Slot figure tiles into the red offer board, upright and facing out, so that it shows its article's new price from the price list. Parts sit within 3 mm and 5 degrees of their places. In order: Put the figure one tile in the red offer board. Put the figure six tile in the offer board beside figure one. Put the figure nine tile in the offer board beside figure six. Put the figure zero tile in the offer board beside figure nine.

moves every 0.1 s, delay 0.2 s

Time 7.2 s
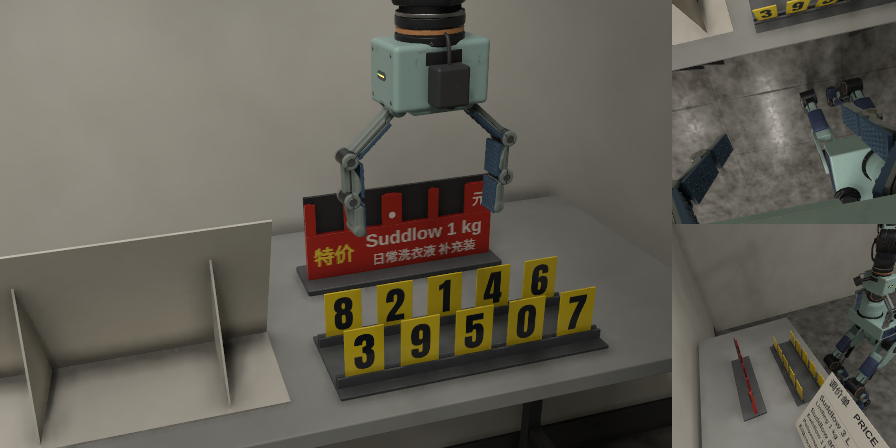C524 R523574419499600498594501533138e599500375

hold
R500498500
R500491500e500491500
R500483500e500482500
R500477500e500478500
R500474500e500479500
R500476500e500479500
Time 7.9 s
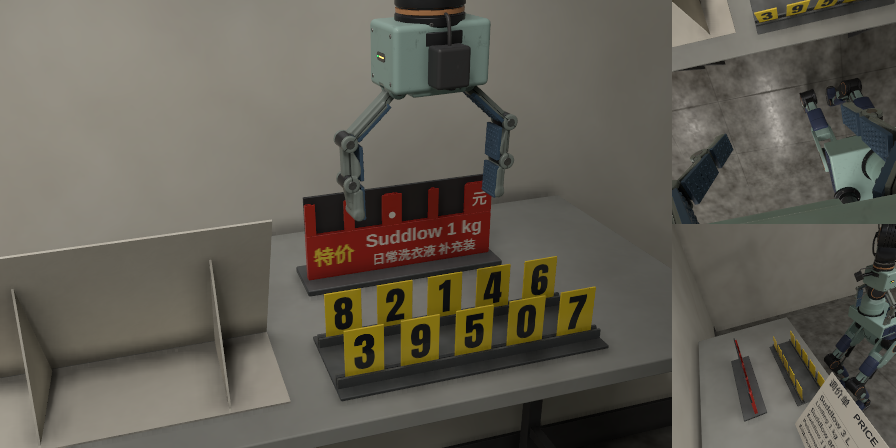C524 R523569419499600498594501533138e599496375

R500478500e500479500
R500480500e500479500
R500479500e500479500
R500482500e500479500
R500488500e500481501
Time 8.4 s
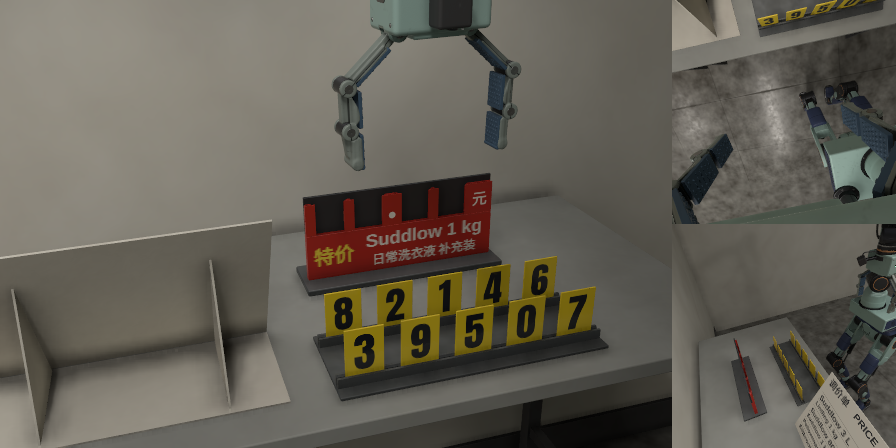C524 R523556419499600498594501533138e598485375

R500495500
hold
hold
hold
hold
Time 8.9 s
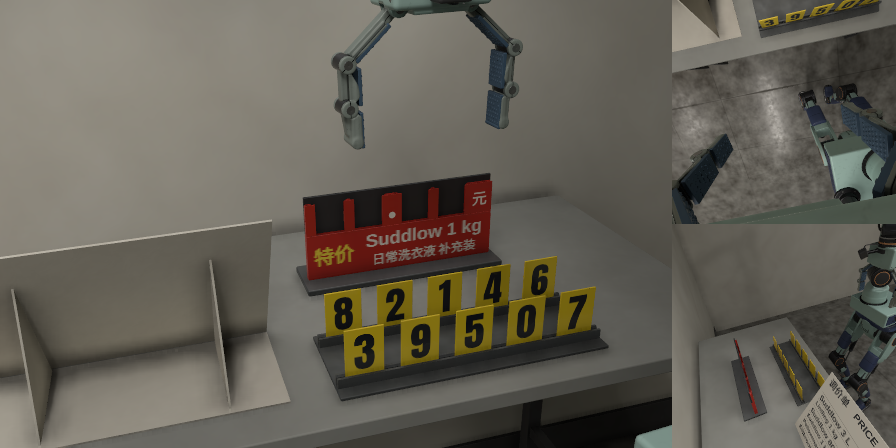C524 R523552419499600498594501533138e599478375

B501501500
B506505498
B514511496
B523518494
B531524492
B536529491
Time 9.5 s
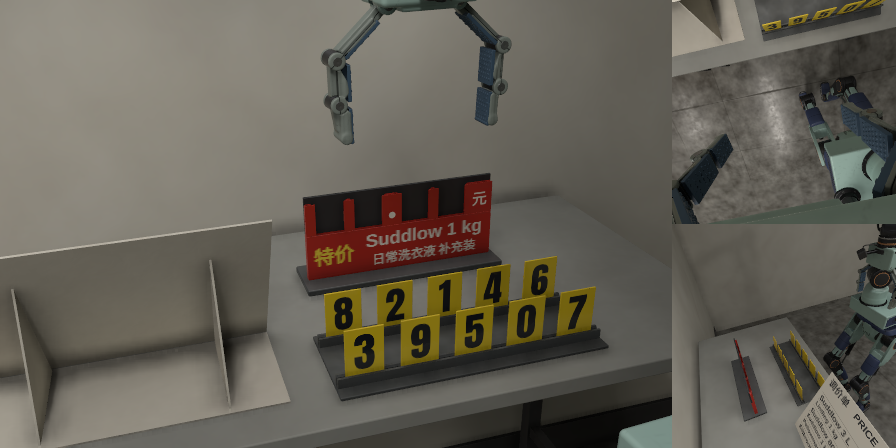C524 R520552422499600498594502533138e596478377

B540532490
B541533489
B541532489
B537530490
B532526491
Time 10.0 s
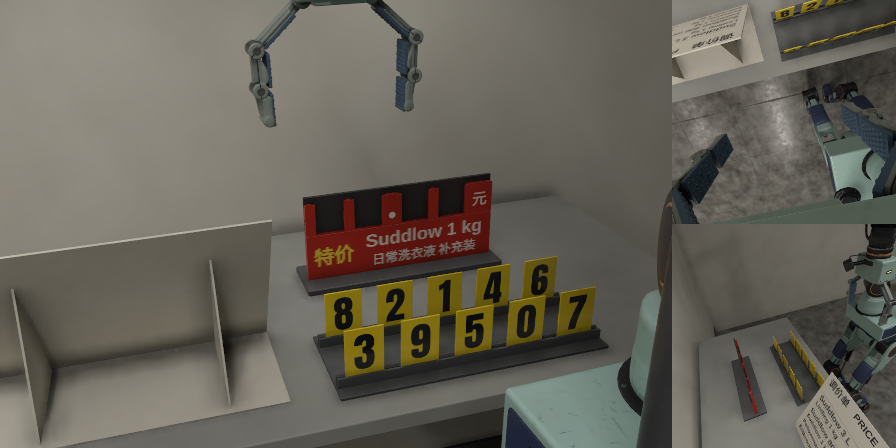C524 R500552440499600498596501529138e575478391

B526520493
B518514495
B509507498
hold
hold
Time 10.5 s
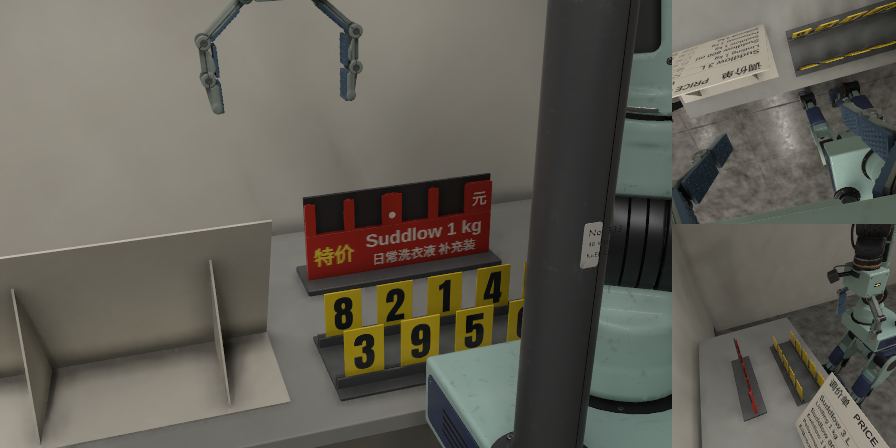C524 R486552453499600498596501526138e559478404

hold
hold
R501501501500499500460
R506505506500494500460
R512510512500489500460
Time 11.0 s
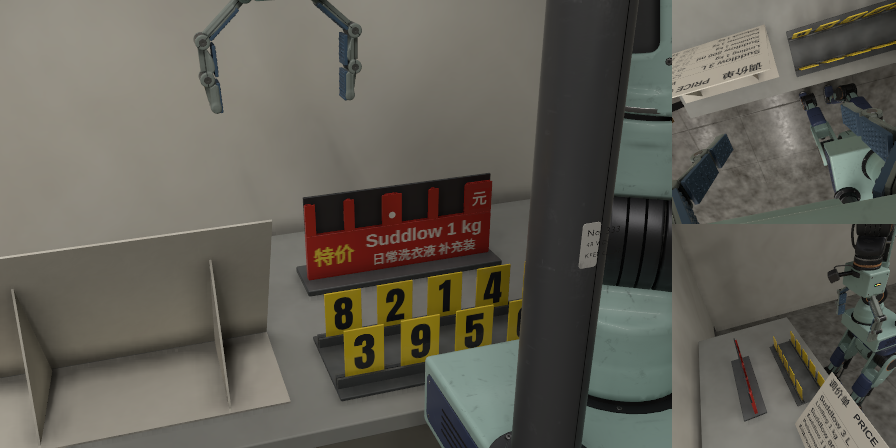C524 R486552453499600498596501527138e558478404

R519516519500485500460
R524520523500483500460
R529523527500482500460
R532525530500482500460
R533527531501482500460
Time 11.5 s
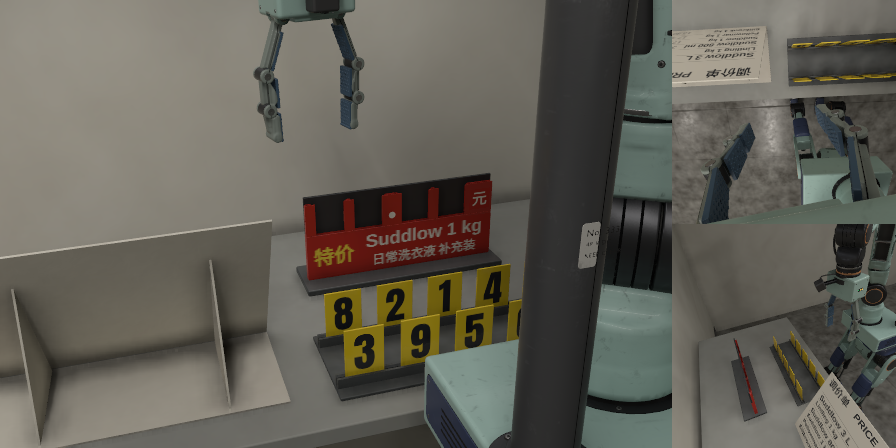C524 R496560462500600497587502550079e558478403

R533527531501482500500
R533527531501482500500
R532527531501482500500
R531527530501482500500e519506529
R531528529500482500500
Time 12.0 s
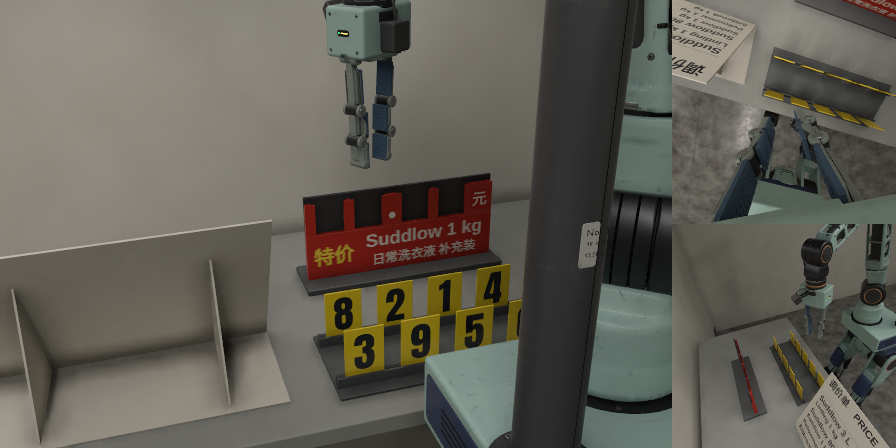C524 R514575479500600497565502576032e563478410

R531530530501482500500
R530532528501482500500
R528534526501482499500
R526536524501482499500
R523540522501482500500
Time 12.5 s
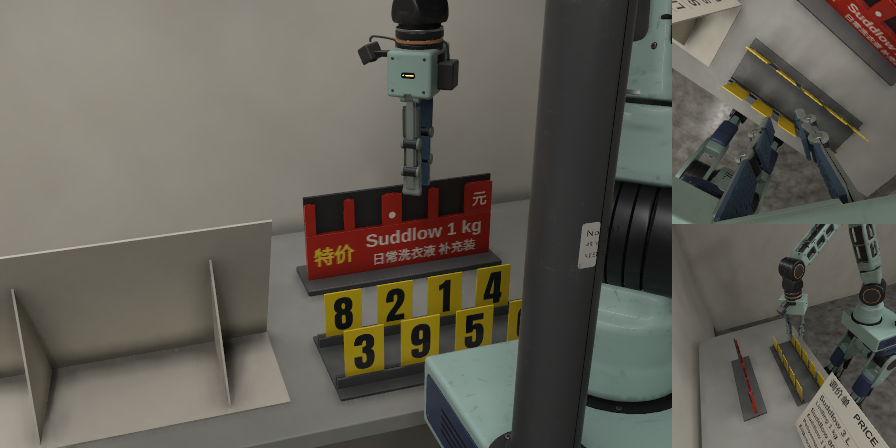C524 R530591495501600497535502594032e574483428

R520543519501482500500
R515547515501482500500
R509548510501482500500
R504541505501482500500e510521525
R501532501501482500500e508517519
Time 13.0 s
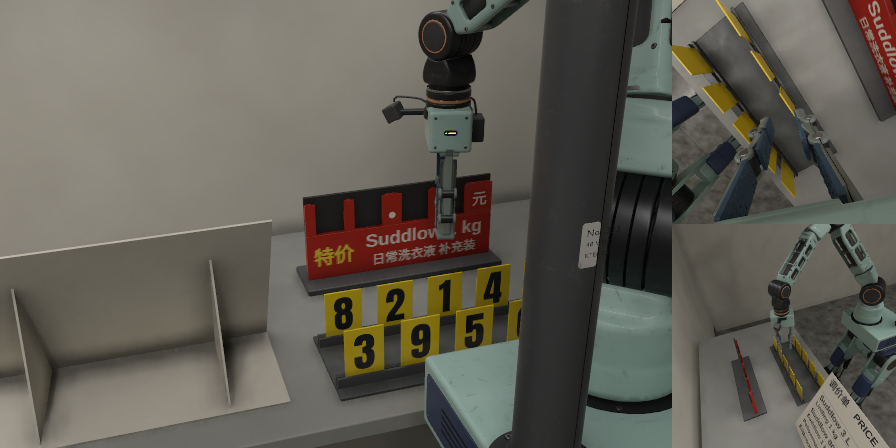C524 R541615506501600498501502600032e585494446

R499520500501485500500e504511512
R499512500501489500500e502507507
R500505500501494500500e501503502
hold
hold
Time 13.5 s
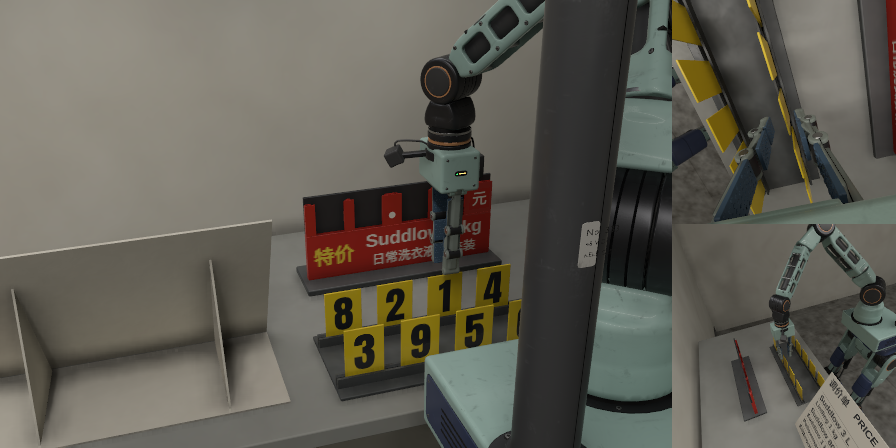C524 R541628507502600499474502597032e588503455

hold
R500509500
R500517501500500499487
R500517501
R500512500
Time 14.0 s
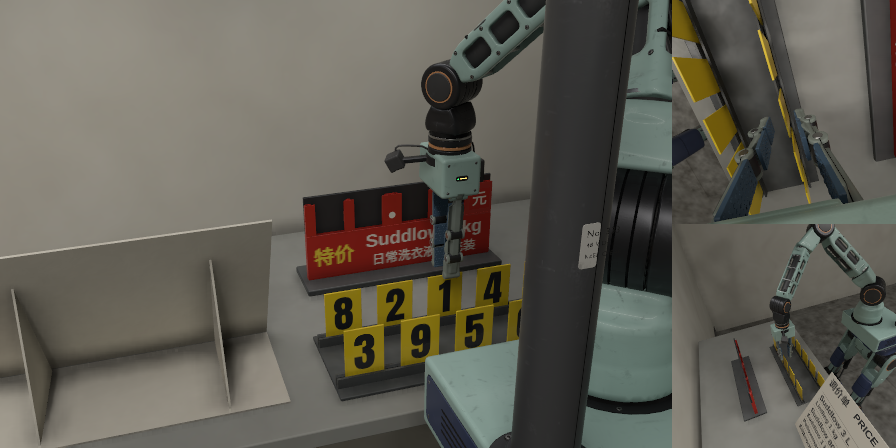C524 R541631507502600499473501596032e588503456

R501506499
hold
R500500500
R500500500500501500481
hold
R500500500500500500500
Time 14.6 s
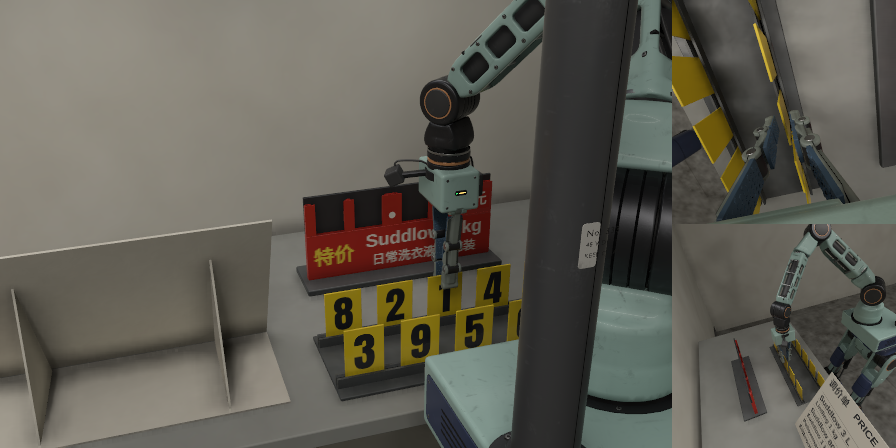C524 R541635507503600499473501596019e587506459

hold
hold
hold
R500498500
R500489500
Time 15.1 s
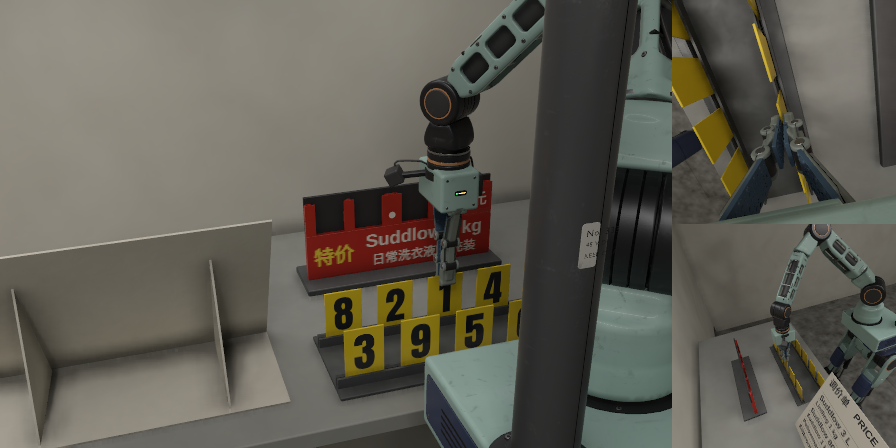C524 R541635507503600499474501597002e587506459

R500479501
R500467501
R499458502
R496452504e502485480
R492450507e500488484
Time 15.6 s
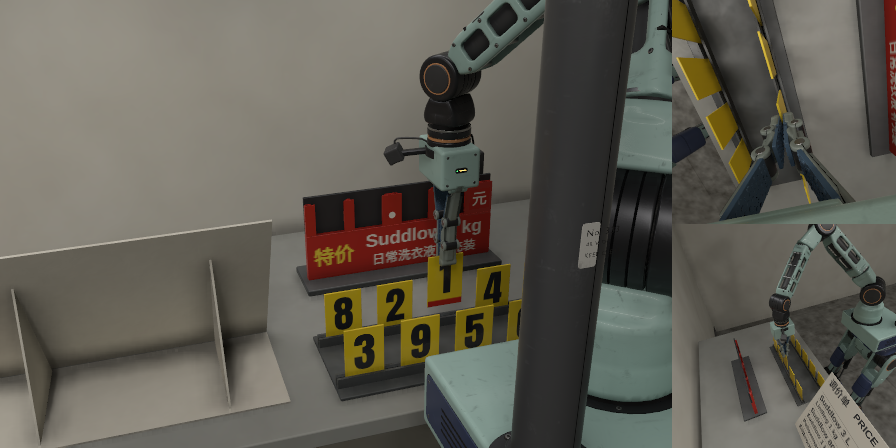C524 R541624507503600500474501597002e587502455

R486451512
R479455518
R473462524
R468469528
R464479533
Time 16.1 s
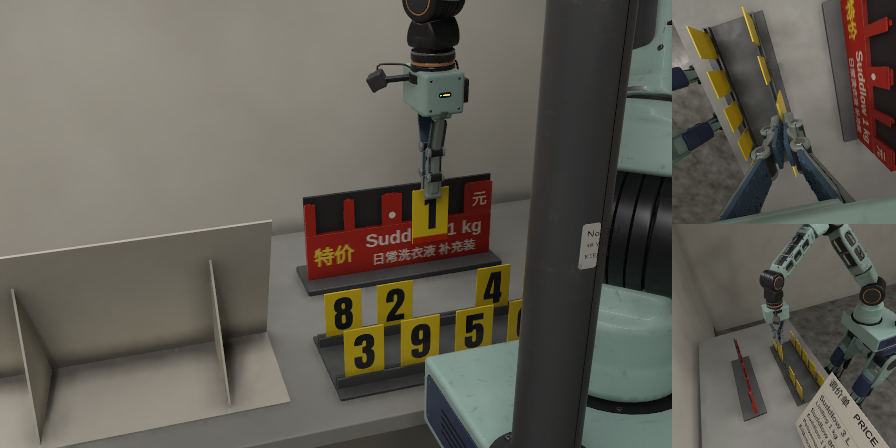C524 R534598513503600499474501597002e585496448

R462488535
R460495536
R459499536501500501500
R459501536
R460502534
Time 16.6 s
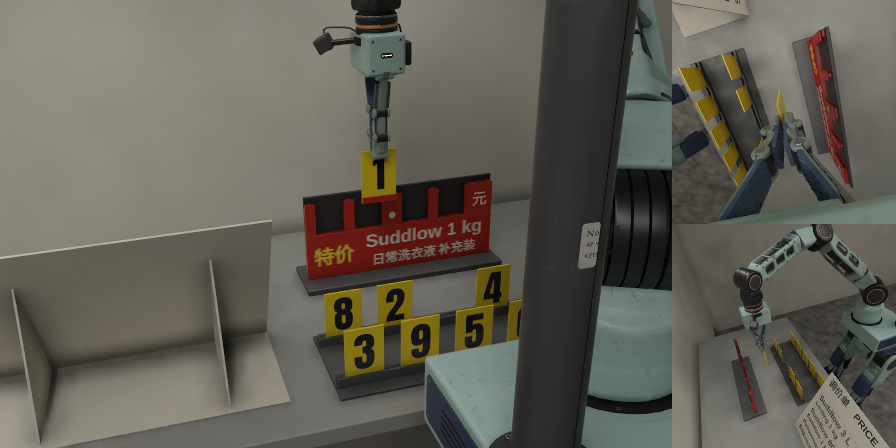C524 R514590531503600498474503596002e572506462

R466504529
R474506523
R484506515
R491507507
R496504503
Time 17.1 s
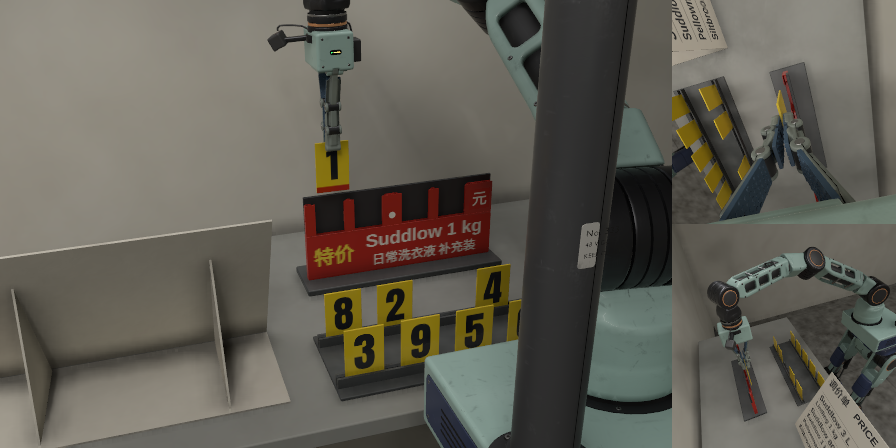C524 R496592547502600498474502596002e547526475

hold
hold
hold
R501500501500499500500
R501502502
R501507502
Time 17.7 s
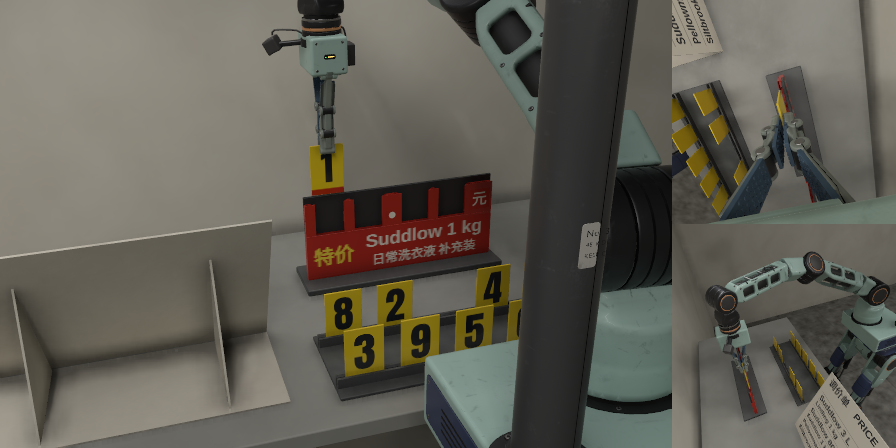C524 R495593548502600499474501596002e546527476

R501512501500500499500
R501518501
R500523501e506507505
R500528501e508508506
R500530500e506508505
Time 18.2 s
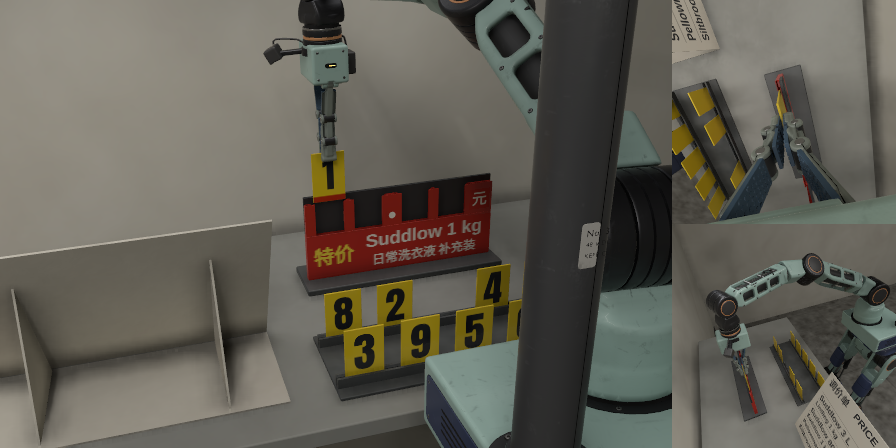C524 R495597549503600499473502596002e547528477

R500526500
R500518500
R500509500
hold
hold
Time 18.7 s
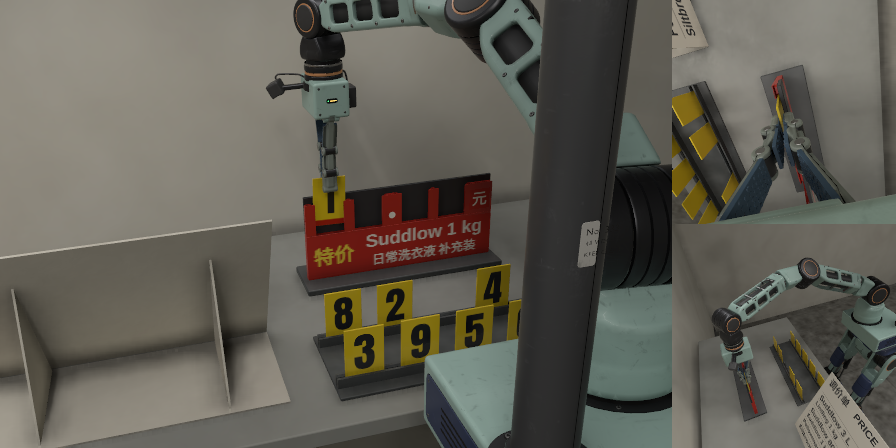C524 R495611549503600499473502596002e549533479

hold
R500499500500500500514
hold
hold
hold
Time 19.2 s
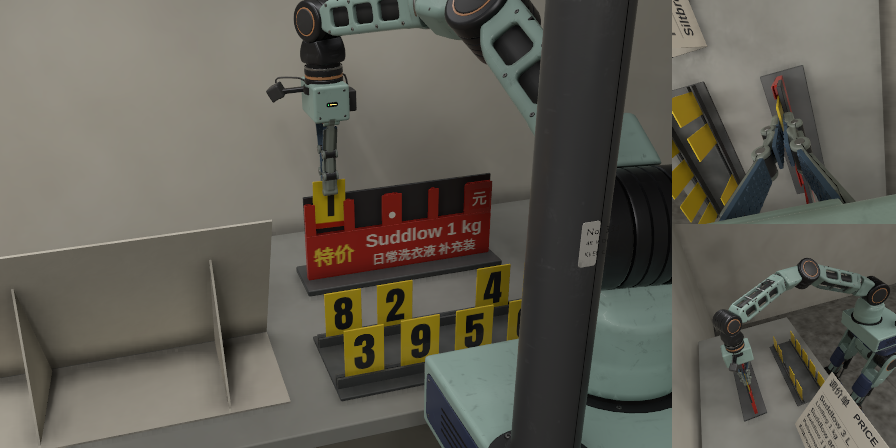C524 R495612549503600499473502596004e549533479

R500499500500500500512
R500492500
R502483499
R510480496
R521482492
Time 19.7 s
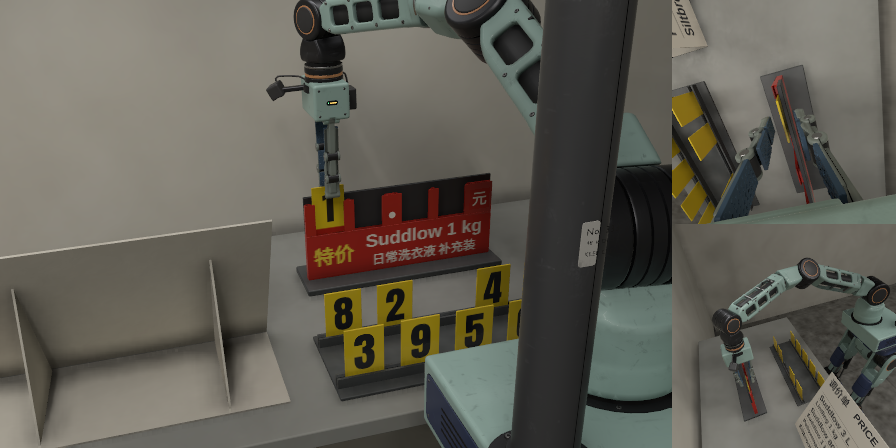C524 R496609549503600499473502596032e549531479

R534490488
R544497485
R548502483e545477486
R549504483
R549504484
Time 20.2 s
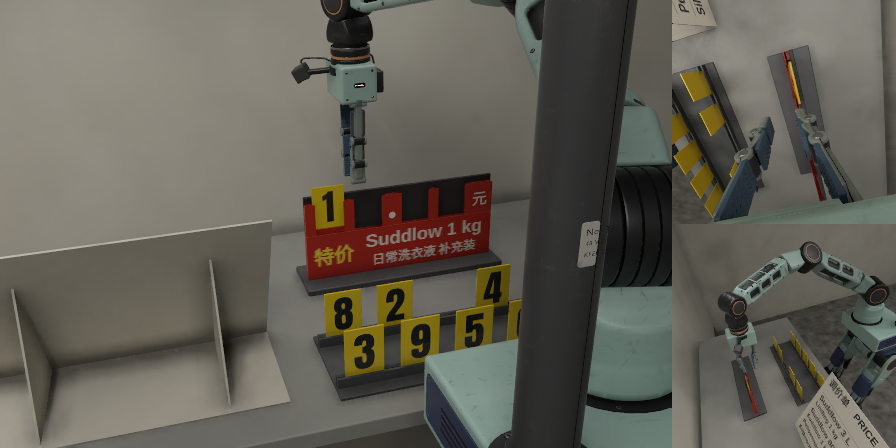C524 R512604543503600500473501596032e568518472

R547503484
R548503483
R548503483
R548504483e530488479
R547505483e529491479
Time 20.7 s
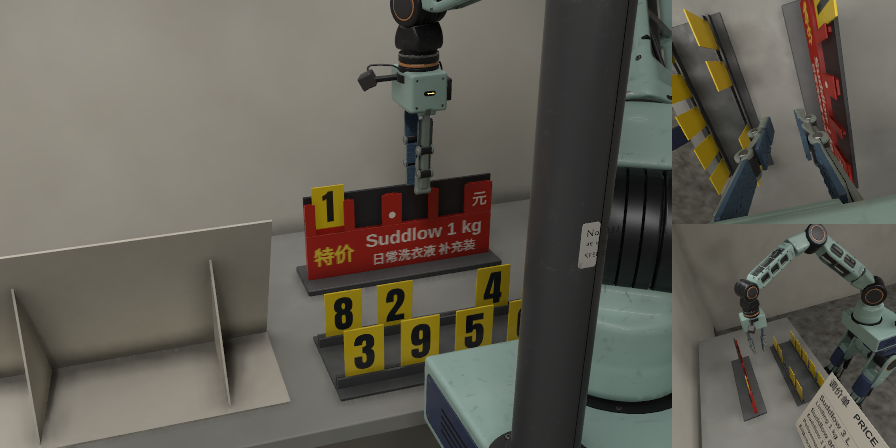C524 R536606535502600500473501596032e583509464

R549506483
R548507483
R546510484
R545515485
R542523486
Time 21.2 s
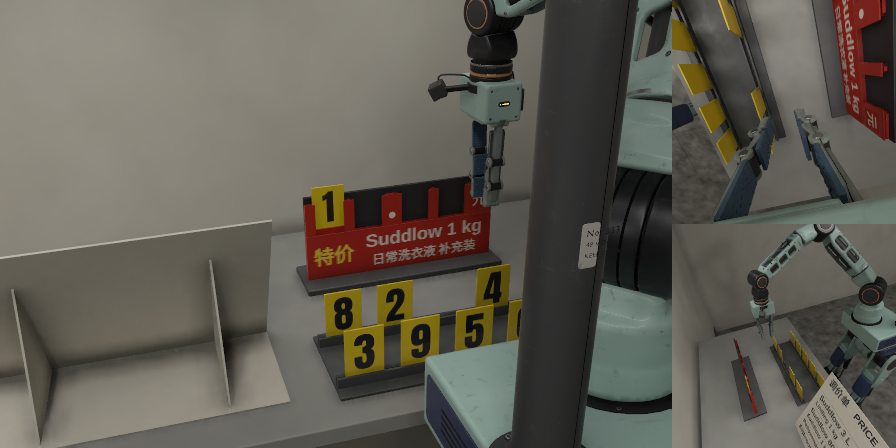C524 R562608525502600500473501596032e598503451

R536530487
R521532492
R509528497e509512507
R501520499
R500512499
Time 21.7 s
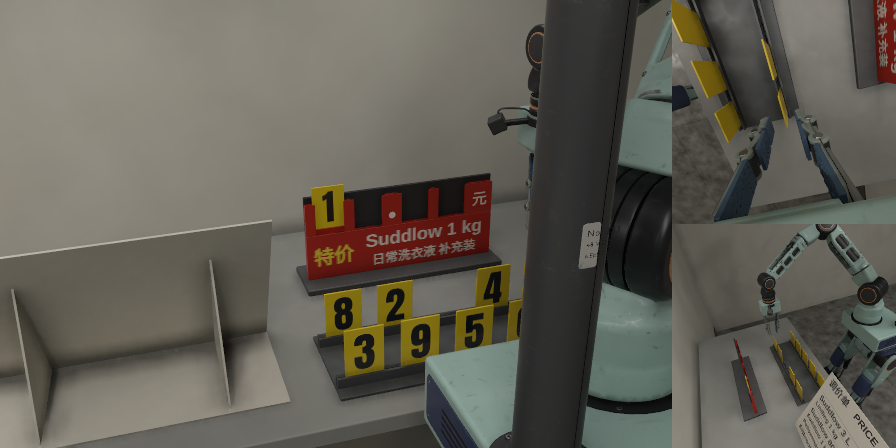C524 R582622518502600499473501596032e607505447

R500506500
hold
hold
R500499500
hold
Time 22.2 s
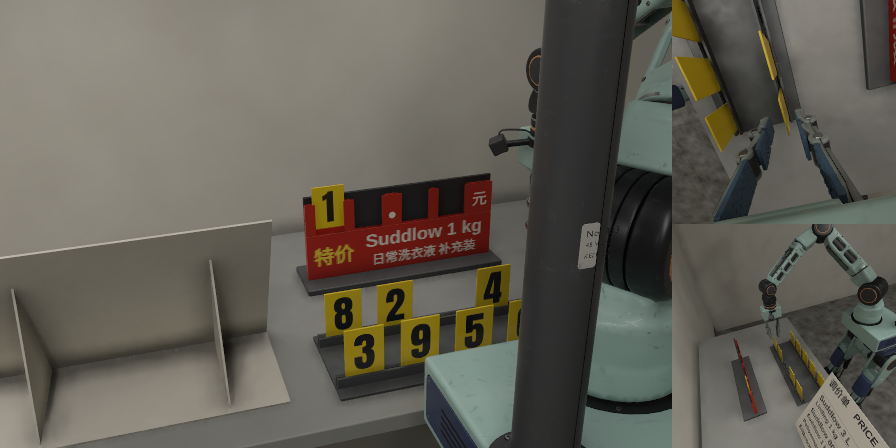C524 R582628518503600499473502596032e609508449

hold
R501508500500501500500
R501516501501501500487
R500518500
R500514500
R500507500
hold
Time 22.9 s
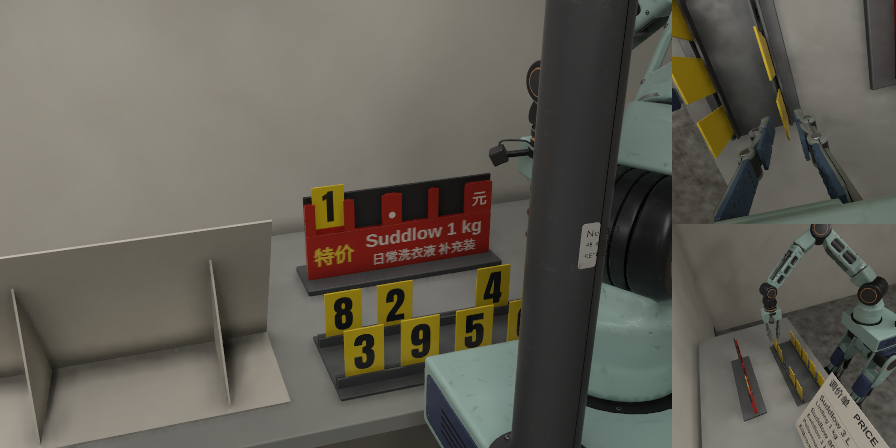C524 R582633518503600500474501597025e609510451

hold
R500500500500501500481
hold
hold
hold
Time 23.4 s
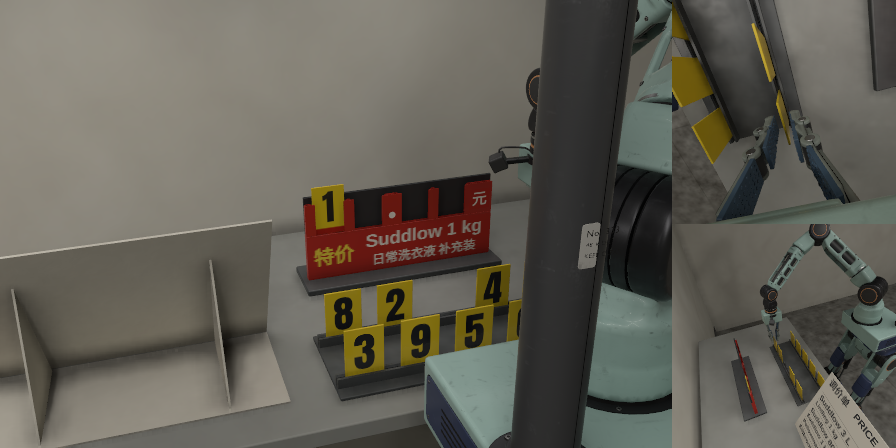C524 R582635518503600500474501597018e609511452

hold
hold
R500498500
R500489500
R500478500
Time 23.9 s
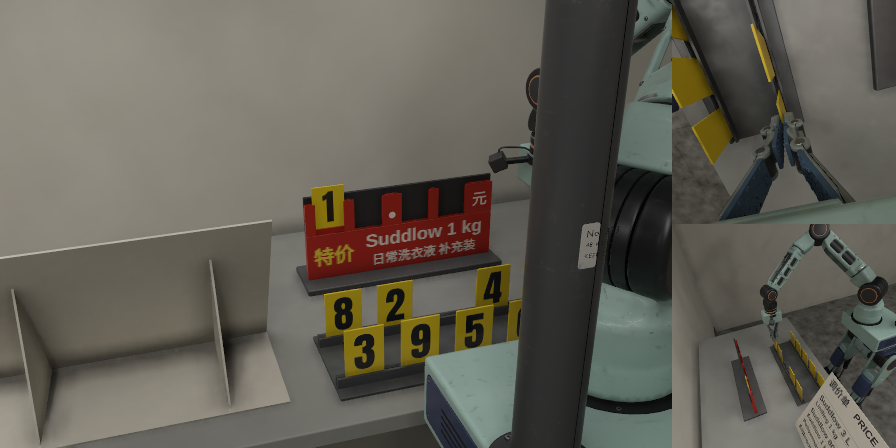C524 R582635518503600500475501597002e609511452

R500466500
R498456501
R494450504e495484485
R488448507499499500500
R480452511
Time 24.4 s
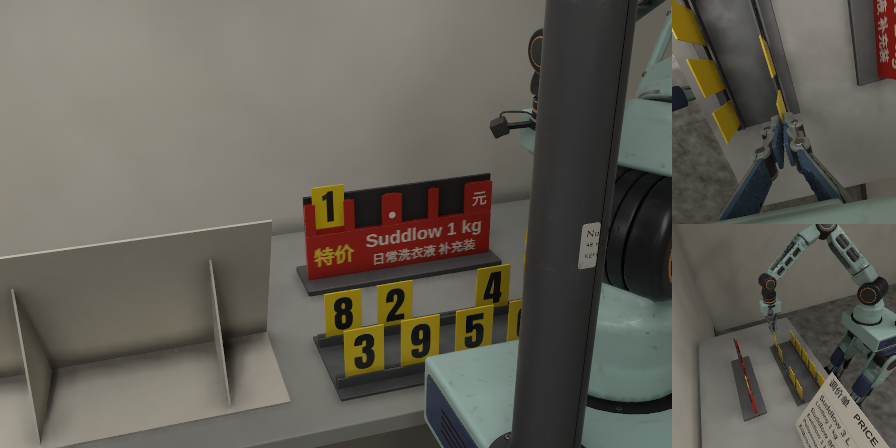C524 R582618518503600500475500597002e607504446

R471457514
R464464518
R459470521
R454479523
R452487524
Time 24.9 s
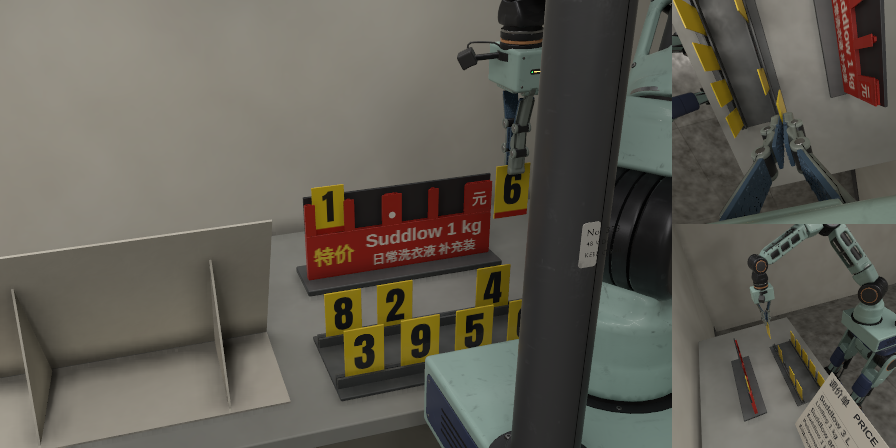C524 R568594526503600500474501596002e599499445

R451493525
R450497525
R450499524e470522530
R449500524
R450501525
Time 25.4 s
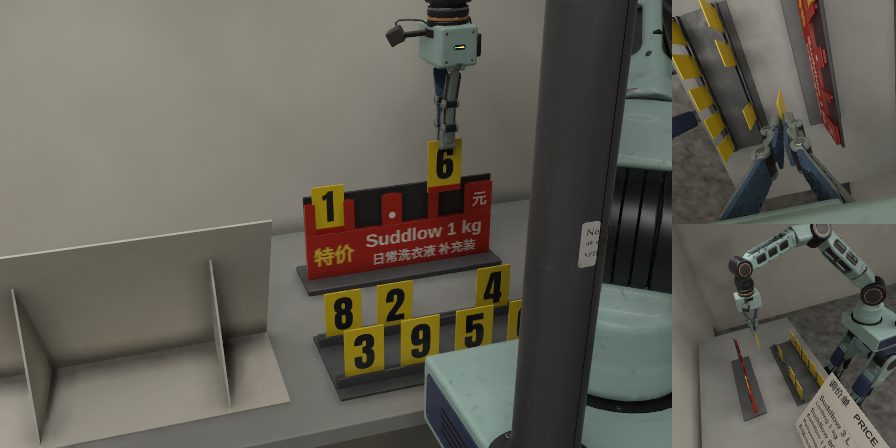C524 R542589539503600499474502596002e585506460

R452501525
R459503521501499500500
R468505516
R482506510
R491505506
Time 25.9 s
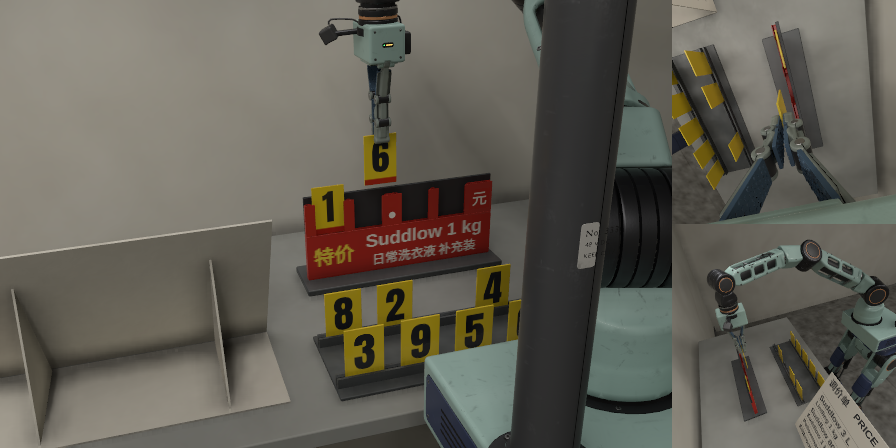C524 R517590551503600498473502596002e563521474

R496503502
hold
R500500500
hold
hold
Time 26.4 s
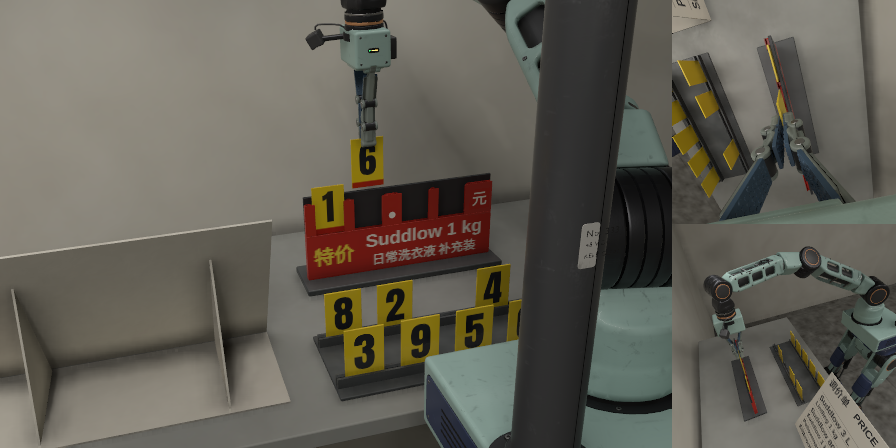C524 R513592553503600499473501596002e557525477

R500503500
R500506500499500501500
R500509501
R500512501
R499518500
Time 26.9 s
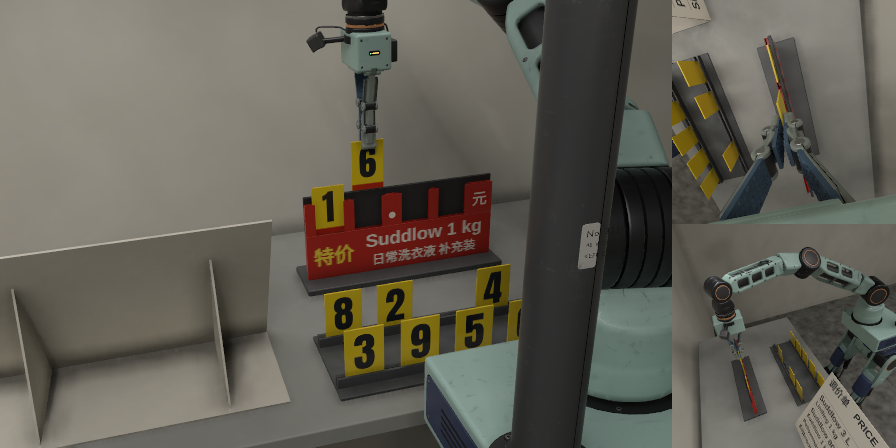C524 R513593553502600499473502596002e557526477

R499522500
R500527500
R501530500
R500526500
R500518500
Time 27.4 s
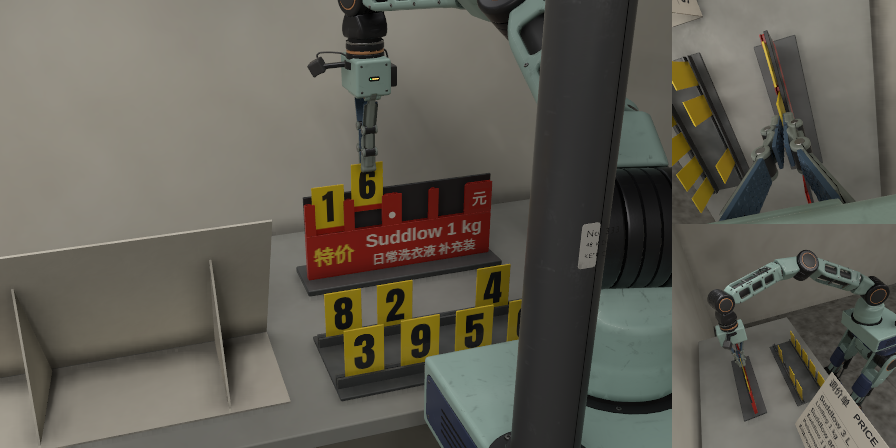C524 R513605554502600498473502596002e559528478

R500509500
hold
R500501500
hold
R500501500500500500514
hold
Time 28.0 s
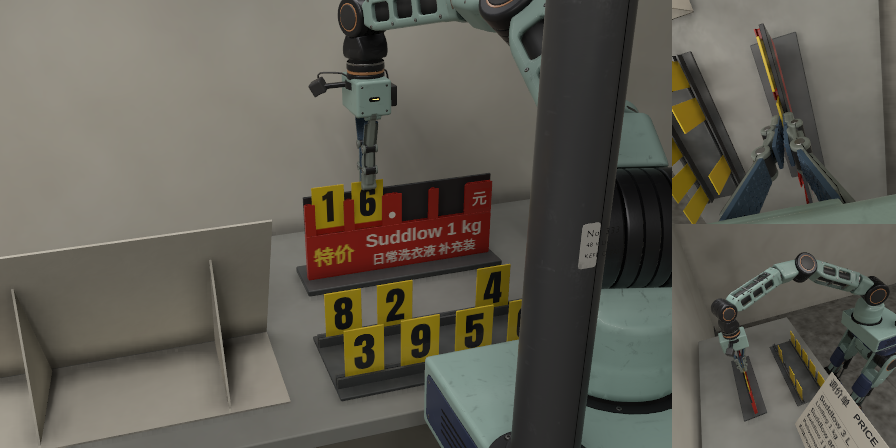C524 R513612554502600499473502596002e560531479

hold
hold
R500498500500500500512
R500491500e502499500
R500483498
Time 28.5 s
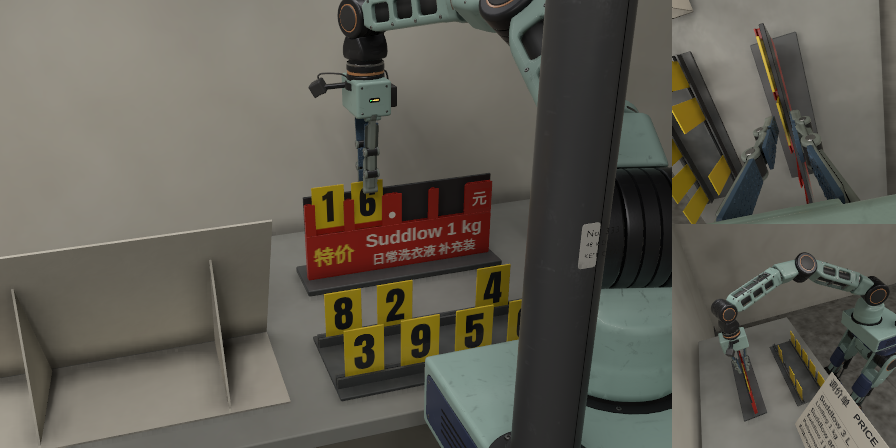C524 R513612554502600499473502596022e560531479

R503480489
R504482478
R507489465
R508498456
R510503451
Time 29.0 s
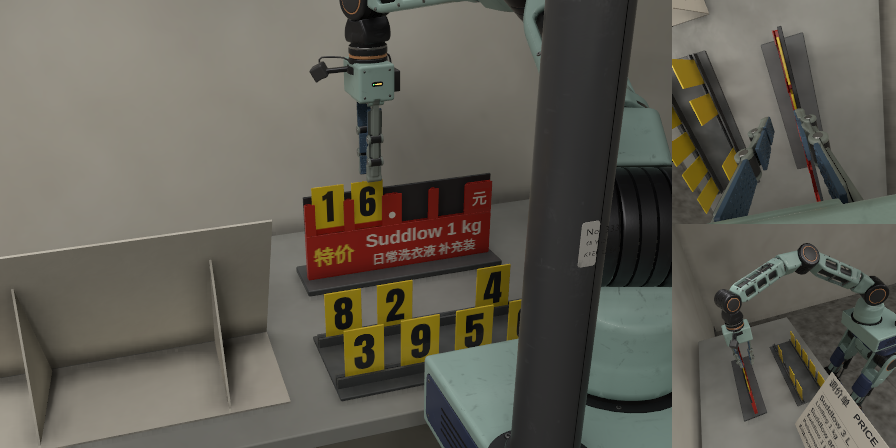C524 R514604545502600499473501596032e566520474

R511504450e524470474
R511503450e521473473
R511503450e517474472
R510504450e513475471
R509505450499501500500e509477470
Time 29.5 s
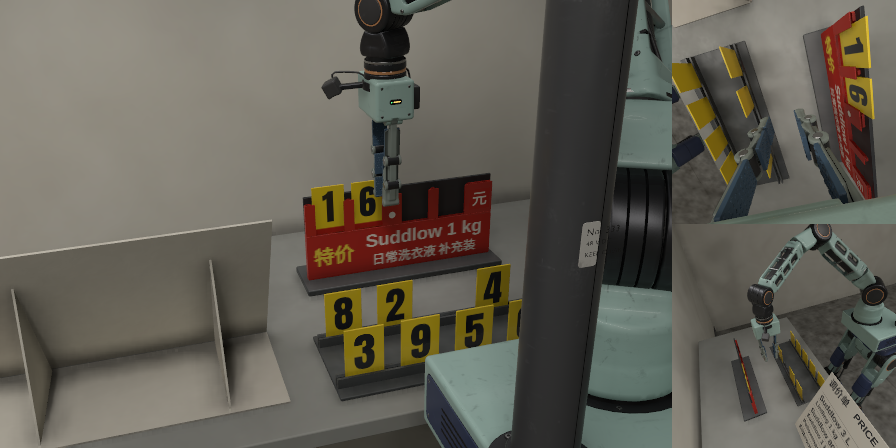C524 R519605520502600500473501596032e577506462

R509506452e506479470
R509508451e504480471
R510512451e502482472
R510516454e500486475
R508523459e498491484
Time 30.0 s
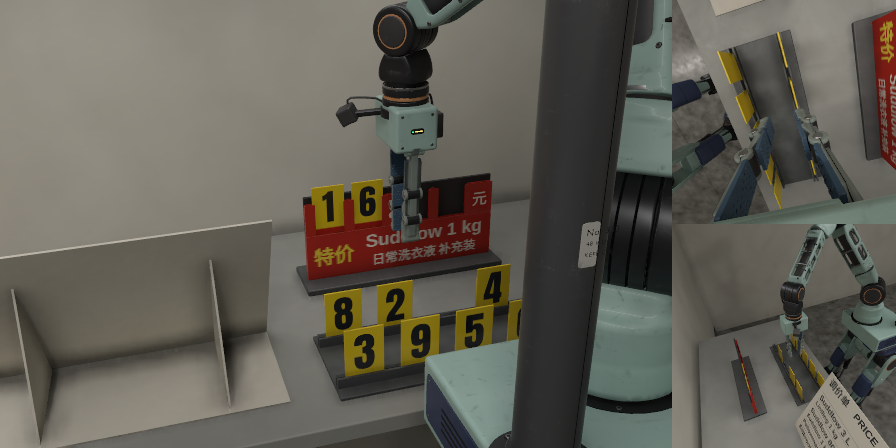C524 R525610491502600500474501597032e581490442

R506529465e496497496
R504530477e496503508
R502527489500500500500e495507516
R500520497e496507515
R500512499
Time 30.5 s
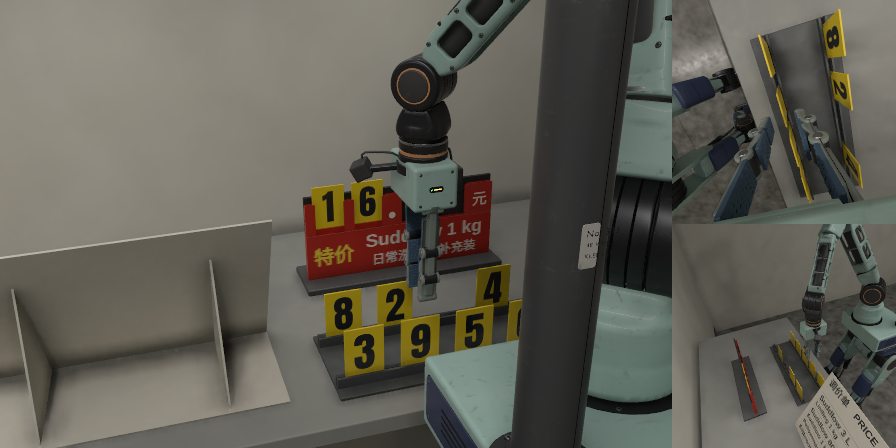C524 R528623475502600499474501597032e579489439

R500505500
hold
hold
R500500500
R500502500
R500510500
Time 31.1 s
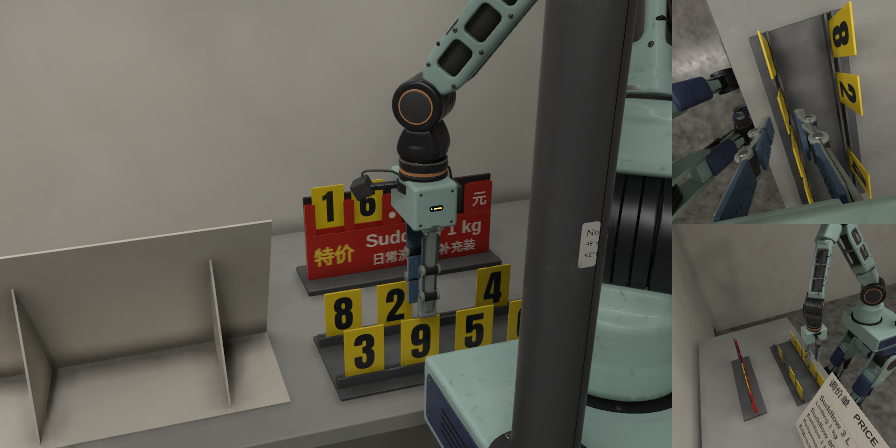C524 R528627475502600500474501597032e578491443

R500517501500500500487
R500518501
R500514500
R500508499
hold
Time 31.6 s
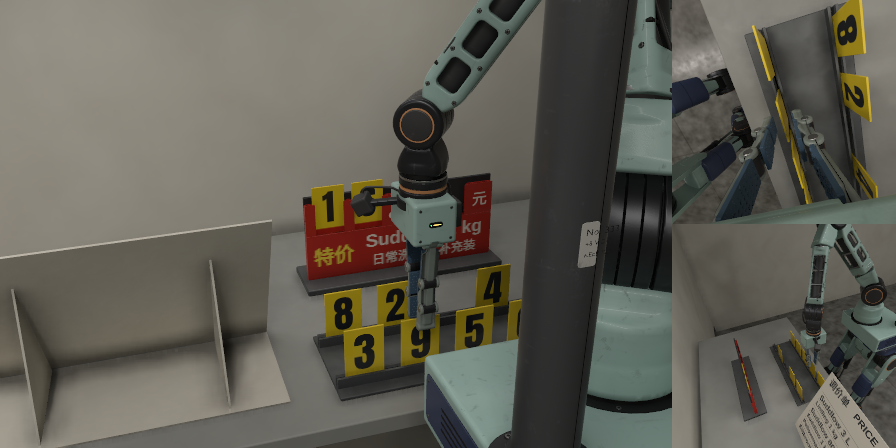C524 R528634475502600499474501597020e576494448

hold
R500500501500500500481
hold
R500500500
hold
hold
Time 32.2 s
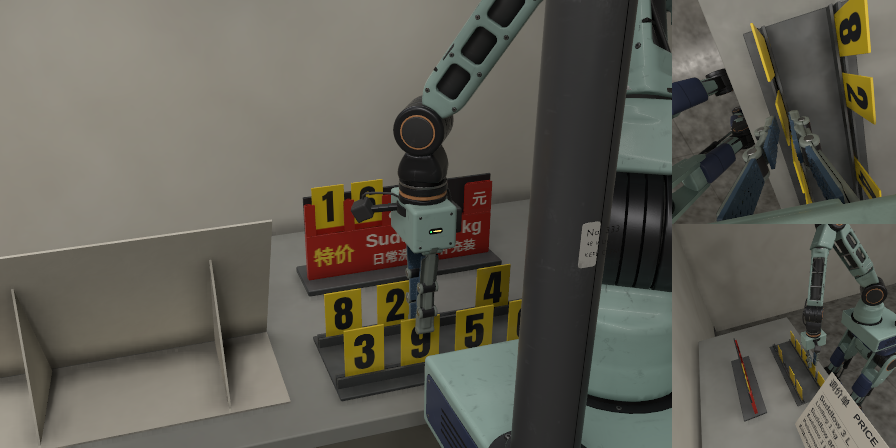C524 R528636475502600499474501597013e575495450

hold
R500498500
R500490500
R500479501
R501468502
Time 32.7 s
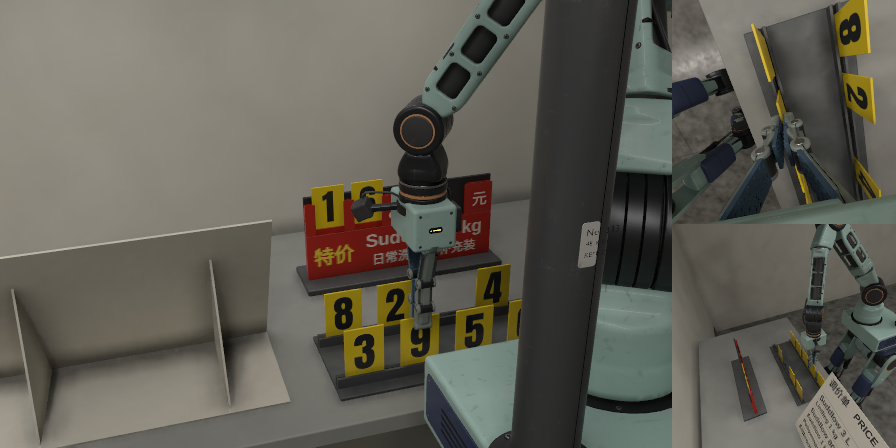C524 R528634475502600499474501597002e576494448

R501459503
R501453506e511485468
R501450511
R501452519
R501457527
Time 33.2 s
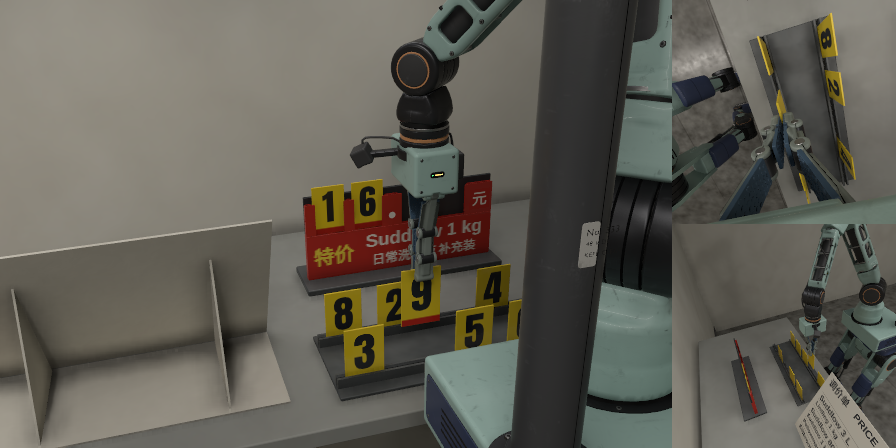C524 R528614477502600500474500597002e579487435

R502463536
R503470543
R504478547
R505484550
R505490552500499500500e505523537
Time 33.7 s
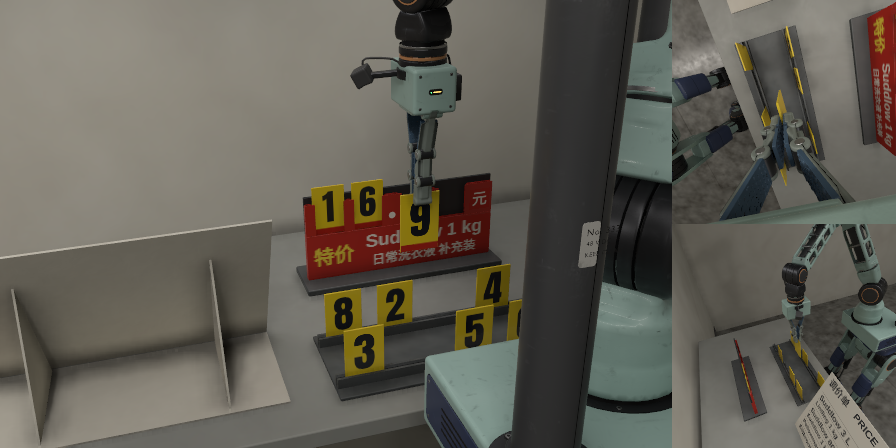C524 R529593495502600499474501597002e583486432

R504494553e503526539
R504498553e498526537
R503500552e493526535
R503502552e490528534
R504502553e486531534
